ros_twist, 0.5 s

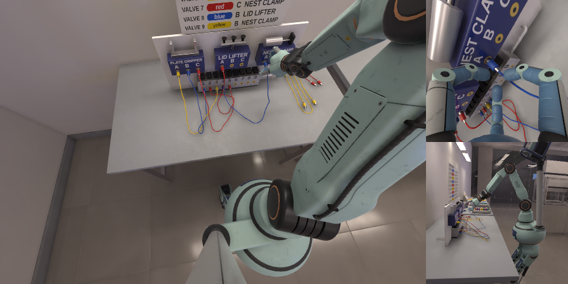R 548 -146 185, 73 -3 -68, -68 3 -73, 24, tips 0 -21 133, 17 10 133, -17 10 133. Base. Head -9 68. Camera 28 201 661, 37 -6 -93, -16 -99 0

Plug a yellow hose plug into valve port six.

twist: {linear: {x: -0.126, y: -0.057, z: 0.000}, angular: {x: 0.04, y: 0.06, z: -0.05}}
gripper: {position: 0.024}
thumb: {thumb_x: 0.000, thumb_y: 0.000, thumb_z: 0.000}
index: {index_x: 0.000, index_y: 0.000, index_z: 0.000}
middle: {middle_x: 0.000, middle_y: 0.000, middle_z: 0.000}
cmd_vel: {linear: {x: 0.000, y: 0.000}, angular: {z: 0.000}}
head: {pan: 0.00, tilt: 0.00}
